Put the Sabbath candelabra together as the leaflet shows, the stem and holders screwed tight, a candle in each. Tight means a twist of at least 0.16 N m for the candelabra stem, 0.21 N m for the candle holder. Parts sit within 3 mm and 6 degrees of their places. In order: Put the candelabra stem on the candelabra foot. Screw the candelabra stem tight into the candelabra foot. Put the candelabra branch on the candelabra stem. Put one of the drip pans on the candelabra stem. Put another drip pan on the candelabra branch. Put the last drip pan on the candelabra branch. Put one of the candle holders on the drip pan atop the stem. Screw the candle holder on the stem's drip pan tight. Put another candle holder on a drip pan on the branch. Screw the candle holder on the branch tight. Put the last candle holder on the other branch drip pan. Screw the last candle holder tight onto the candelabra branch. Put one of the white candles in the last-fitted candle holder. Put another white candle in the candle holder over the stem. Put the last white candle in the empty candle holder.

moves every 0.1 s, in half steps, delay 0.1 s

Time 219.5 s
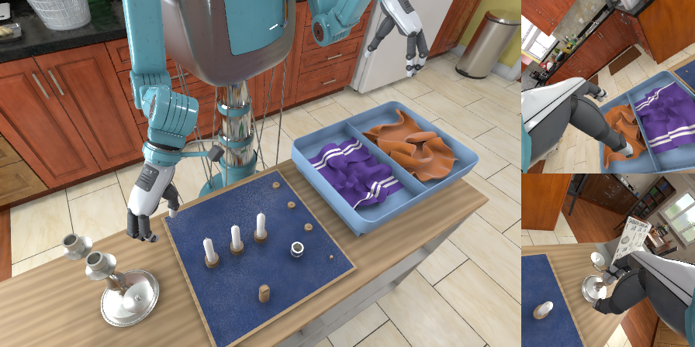C550 R455624324499600500448500414044t515518625i524576625m507577626e433601405 L578585413500600500431500572096t515512623i521394624m504394625e554592478

R621530511500466498500e521496481
R617538513500464500500e523496481
R613544513500464500500e529494486
R611546513500466498500e527492480
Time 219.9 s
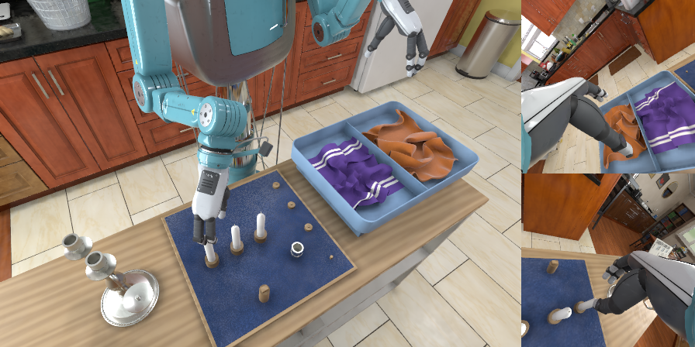C550 R478629326499600500468500405044t515518625i524576625m507577626e438600402 L578585413500600500431500572096t515512623i521394624m504394625e554592477

R607548511500468498500e529490476
R609552509502466498500e539488476
R613552509502466498500e544482469
R609550511500468498500e546478465
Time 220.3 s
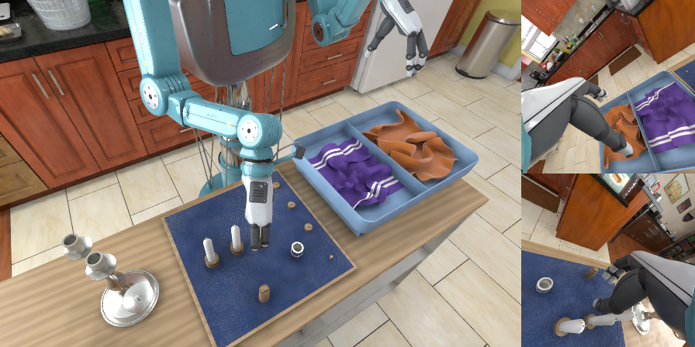C550 R504641329499600500495500400044t515518625i524576625m507577626e446598397 L578585413500600500431500572096t515512623i521394624m504394625e554592478

R597548512500472498500e544478469
R567544510500478498500e533482476
R532540506500486498500e513486481
R510526501e501492490
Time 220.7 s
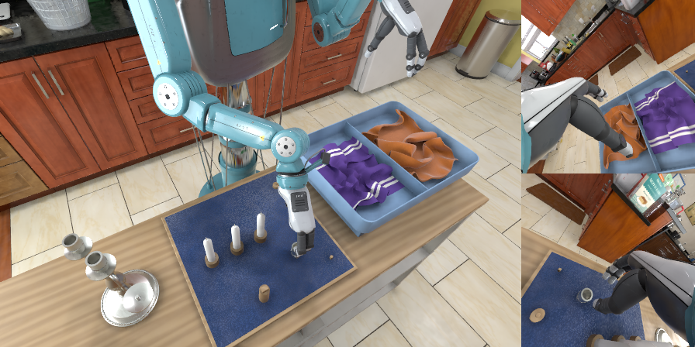C550 R524651332499600500516500401044t515518625i524576625m507577626e456594391 L578586413500600500431500572096t515512623i521394624m504394625e554592477

hold
hold
hold
hold
R496518500
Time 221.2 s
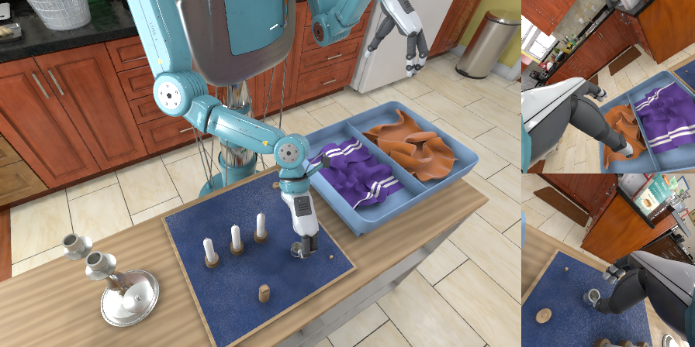C550 R525654332500600500518500402044t515518625i524576625m507577626e456593389 L578585413500600500431500572096t515512623i521394624m504394625e554592478

R494536502t500503500i500497500m500497500
R494546504t501508499i499496500m500496499
R496546502t500502500i500498500m500497500
R498538500
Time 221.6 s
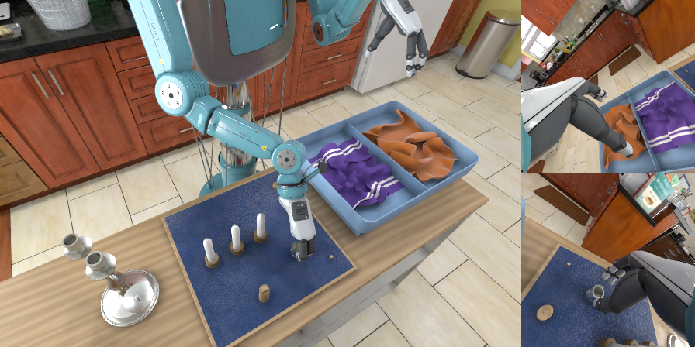C550 R524659332500600500518500402041t515519625i524575625m507575626e457593390 L578585413500600500431500572096t515512623i521394624m504394625e554592478

R500528500t500498500
R500516500
R500504500
hold
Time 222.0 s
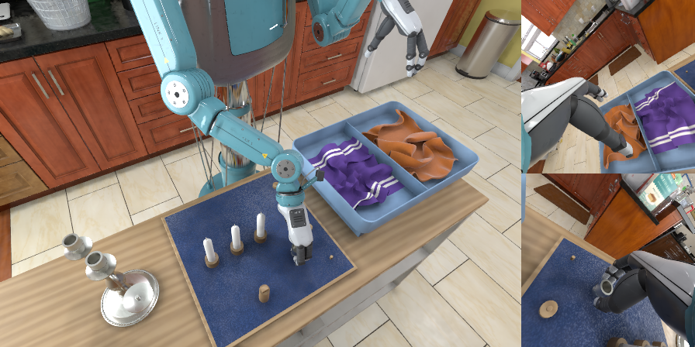C550 R524667333500600500518500402038t515521624i524574625m507573626e460593391 L578585413500600500431500572096t515512623i521394624m504394625e554592478

R500500500t500502500i500497500m500496500
Rt500508500i500495500m500494500
Rt500505500i500495500m500494500
Rt500504500i500495500m500494500
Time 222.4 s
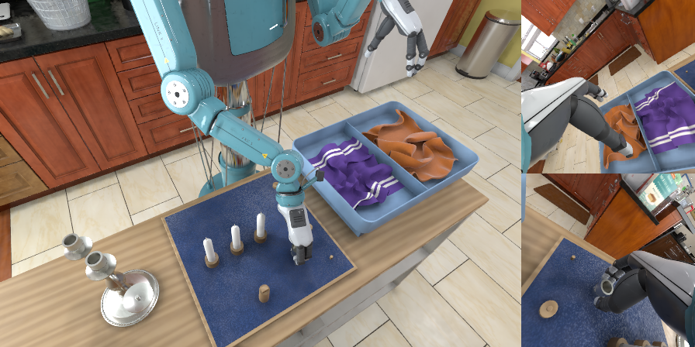C550 R524667333500600500518500402033t515523624i524571625m507570626e460593391 L578585413500600500431500572096t515512623i521394624m504394625e554592478

Rt500504500i500495500m500495500
Ri500495500
Rt500500499i500499500m500498499
Rt501514496i499493498m499492497
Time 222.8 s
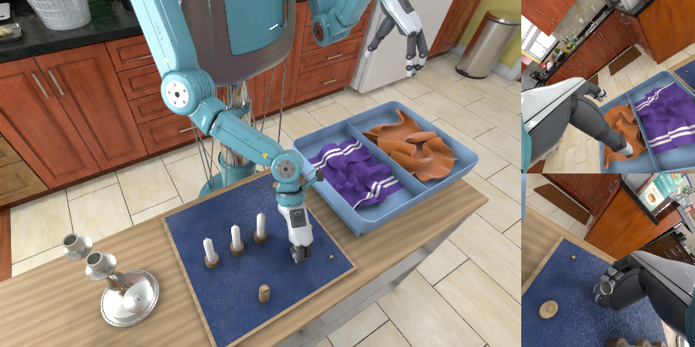C550 R524667333500600500518500402024t515527624i524566626m507565626e460593391 L578585413500600500431500572096t515512623i521394624m504394625e554592478

Rt503528489i498487495m499486493
Rt504534486i497484494m499484492
Ri497484494m499484492
Rt503533486i497483494m499483492
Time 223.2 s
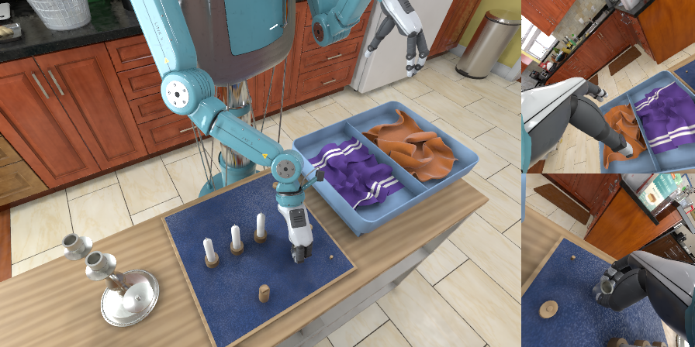C550 R524667333500600500518500402019t516529623i524564625m506563625e460593391 L578585413500600500431500572096t515512623i521394624m504394625e554592478

Rt503531487m499484493
Rt502525491i498487496m500487495
Rt501518494i498490497m501491496
Rt500514496i499492498m501492497
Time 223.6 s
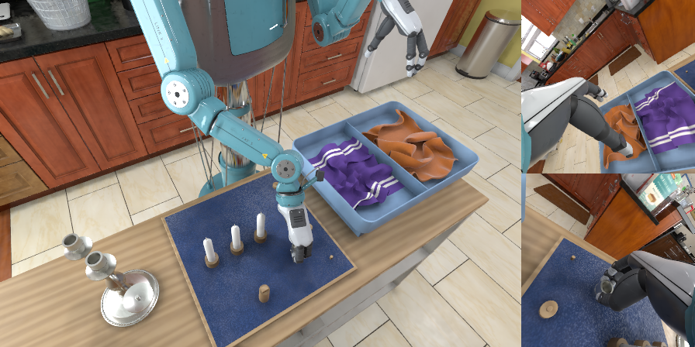C550 R524667333500600500518500402019t516530624i524564625m505563625e460593391 L578585413500600500431500572096t515512623i521394624m504394625e554592478

Rt500513496i499493498m501493497
R500496500t500512497m500494498
R496476496t500511497i499494498
R485456491500498500500t500513497
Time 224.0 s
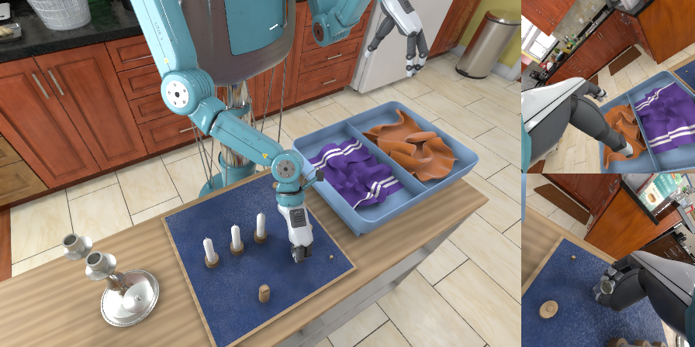C550 R524667333500600500518500402021t516529624i524565625m506563625e460593391 L578585413500600500431500572096t515512623i521394624m504394625e554592478

R454446477500484498500t500515496i498493498m500492497
R422446463500470500500t501518495i498491498m500491497
R401448454500462500500t501521493i498490497m500489496e373480454
R395452450502462500500t502523492i498488496m499488495e375462448
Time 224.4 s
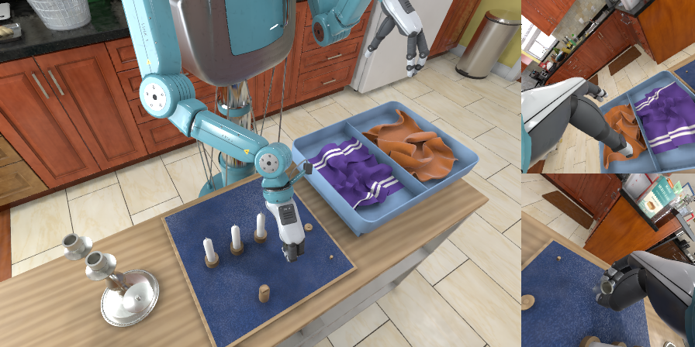C550 R515656328500600500529500404021t515529624i524565625m506563625e445594387 L578585413500600500431500572096t515512623i521394624m504394625e554592478

R393452449502462500500
R392452447502462500500t502521493i498490497m499489495
R390448447500462500500
R390446447500462500500t501520494m500490496
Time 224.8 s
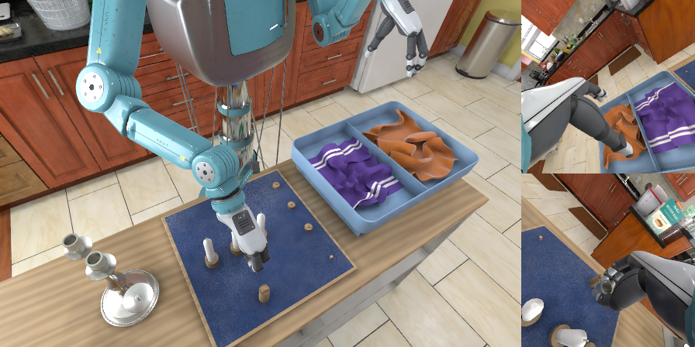C550 R493646317500600500554500416020t515529624i524564625m506563625e420584377 L578585413500600500431500572096t515512623i521394624m504394625e554592477

R391448449502462500500t501519494
R389450449502462500500t501518494i498491497m500491496
R387448449502462500500t501517495
R388444447500464500500i499492498m501492497
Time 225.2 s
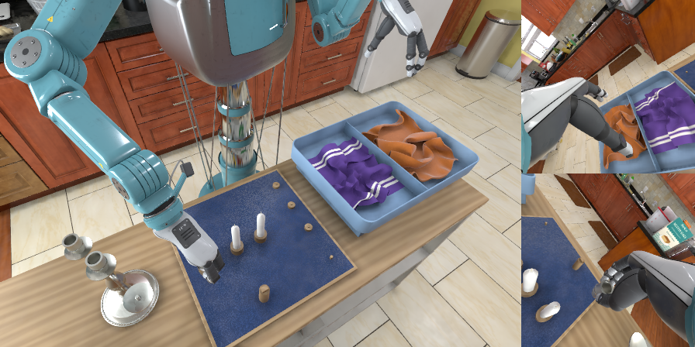C550 R473637308499600500573501432020t515529624i524564625m506563625e403565370 L578585413500600500431500572096t515512623i521394624m504394625e554592478

R397446448500464498500
R407454456500466498500t501518494i499491497m500491496
R434476468500474500500
R461500480500482502500t500516495m499491496
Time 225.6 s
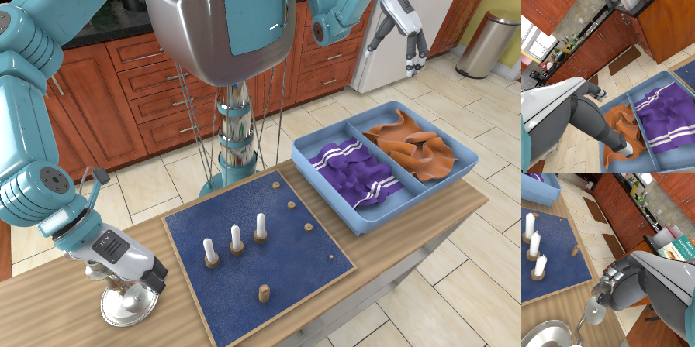C550 R448624297500600500590500456020t515529624i524564625m507563625e400557368 L578585413500600500431500572096t515512623i521394624m504394625e554592478

R483510491t501518495
Rt501521493i498490497m500490496
Rt502522493
R500500500500500500500
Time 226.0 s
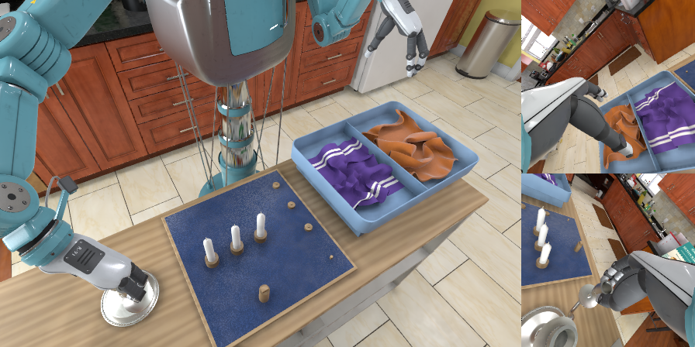C550 R443625294500600500593500463020t515529624i524564625m506563625e403559366 L578585413500600500431500572096t515512623i521394624m504394625e554592478

hold
Rt501521493
hold
Rt501519494i498491497
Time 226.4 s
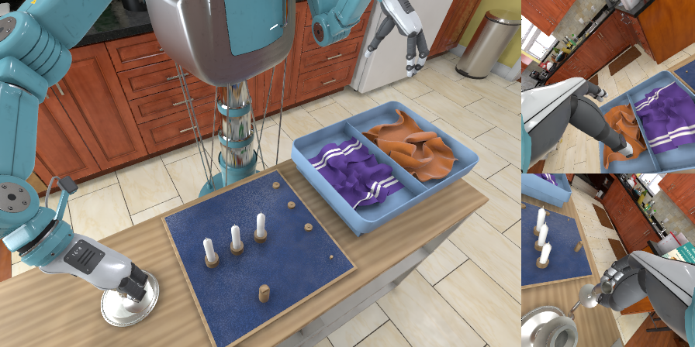C550 R443625294500600500593500463020t515529624i524564625m506563625e403559366 L578585413500600500431500572096t515512623i521394624m504394625e554592477

hold
R500504502m500491496
R500508502498500500500
R500510502
R500512500
